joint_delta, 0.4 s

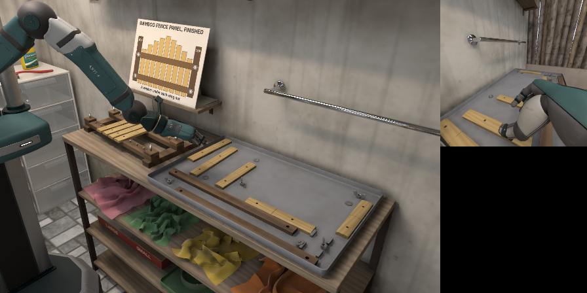R joints -48 43 103 -24 54, 488 528 115, -4 69 -73, 99 13 7, 27, tips 15 18 124, 15 75 126, 6 43 74. Torso joints 618. Base. Camera 1256 -231 650, -58 67 -46, 75 66 0

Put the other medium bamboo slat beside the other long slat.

R480620282694424501t500500500i500500500m500500500 B500500500
